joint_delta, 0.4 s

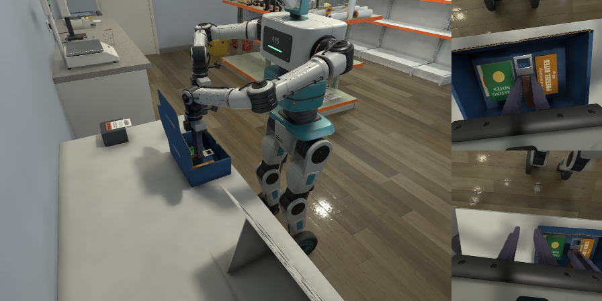R joints 83 42 -89 112 -96 89 -109, 410 -159 930, -1 -1 -100, 1 100 -1, 34. L joints 77 8 -96 68 79 -82 66, 505 35 836, -1 7 -100, -7 100 7, 21. Torso joints 409. Base. Camera 761 954 1522, -31 -75 -58, -92 39 -1

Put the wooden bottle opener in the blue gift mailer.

R501500501500501501500500 L481488479469494532489494 B500500500
